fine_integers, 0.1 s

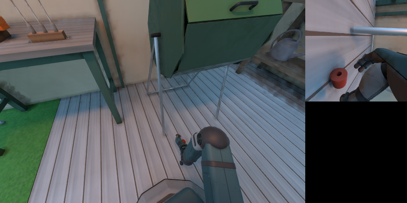R 359 437 62, 69 13 -71, -19 98 0, 69, tips 15 5 125, 21 89 125, 4 89 125. Base. Head 63 49. Camera -25 243 958, 30 59 -75, 89 -45 0
35916,43696,6158,-2239,23504,946,6888,1495,496,12459,2090,8885,12517,420,8881,12522,0,0,0,11009,8482

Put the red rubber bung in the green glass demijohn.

35826,43732,6009,-2220,23528,938,6776,1498,630,12458,2088,8745,12516,418,8722,12521,-9,0,1,11014,8480
